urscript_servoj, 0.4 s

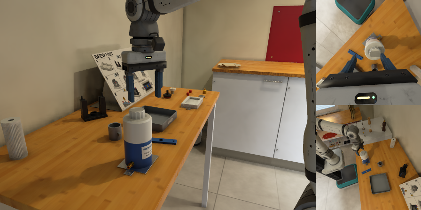R joints 29 7 97 0 76 15, 458 -225 210, 0 0 -100, 70 71 0, 72. Torso joints 405. Camera 265 350 395, 25 -91 -33, -97 -26 0
servoj([0.5140, 0.1299, 1.6866, -0.0015, 1.3247, 0.2619])
rq_move(87)
set_torso([0.405])

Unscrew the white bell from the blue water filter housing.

servoj([0.4877, 0.1471, 1.6929, -0.0015, 1.3015, 0.3401])
rq_move(110)
